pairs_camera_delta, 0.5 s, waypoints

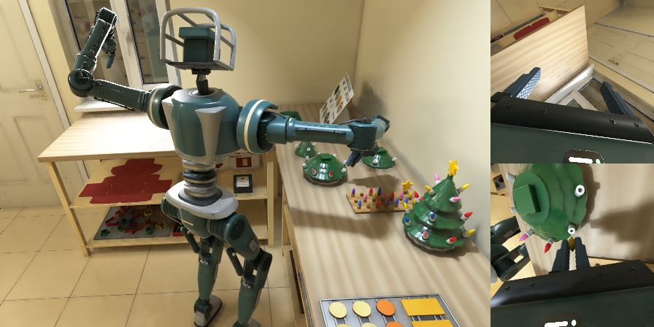R 450 -1 1382, -33 72 61, 94 21 27, 11. L -649 -480 1448, -48 48 74, -68 -73 3, 110. Base. Camera 835, -5 -86 -51

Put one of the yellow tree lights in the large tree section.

R: position x=-7 y=+12 z=+15 rotation rx=-0.1 ry=+0.4 rz=-0.7 grip=-3 | L: position x=+0 y=+0 z=+0 | base forward=+0 left=+0 turn_left=+0.0
